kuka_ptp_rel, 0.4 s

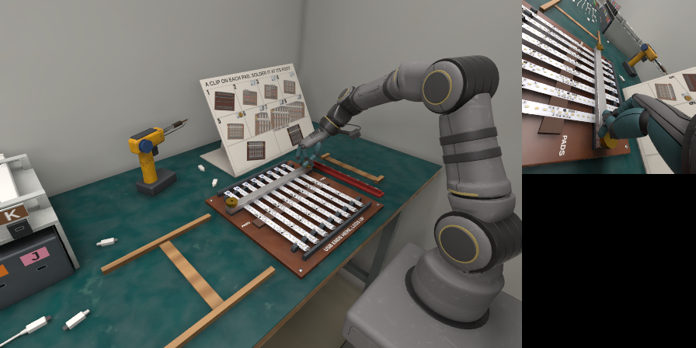R joints 20 23 -7 95 45 63 -102, 494 -85 34, 0 1 -100, 58 81 1, 0, tips 27 55 91, 16 28 98, 5 48 105. Torso joints 378. Base. Camera 58 531 450, 62 -59 -52, -68 -73 2

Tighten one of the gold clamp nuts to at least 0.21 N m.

PTP_REL {A1 -0.13, A2 -0.46, A3 0.03, A4 -1.90, A5 -1.36, A6 2.84, A7 0.78}
GRIP(12.6)
SET_thumb({thumb_x 0.9, thumb_y -36.6, thumb_z 11.8})
SET_index({index_x 2.3, index_y 37.1, index_z 11.9})
SET_middle({middle_x -1.0, middle_y 29.2, middle_z 6.8})
